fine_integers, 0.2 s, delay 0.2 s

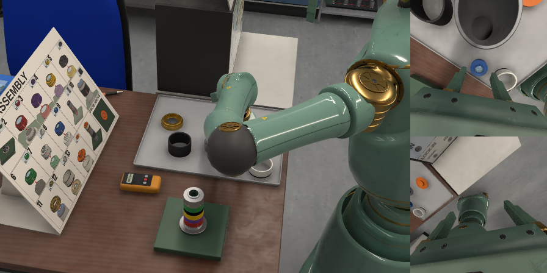R 380 -158 263, 0 0 -100, 0 -100 0, 110. L 381 278 50, 0 0 -100, -66 -75 0, 54. Base. Camera -87 1172 1032, 39 -63 -67, -84 -54 3
38028,-15787,26293,31410,12,-34,11000,38092,27822,5024,-29360,11139,-6,5402,0,0,0

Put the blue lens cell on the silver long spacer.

38028,-15775,26294,31408,12,-31,11000,38168,27641,2560,-29353,11143,-24,5402,6,4,-1
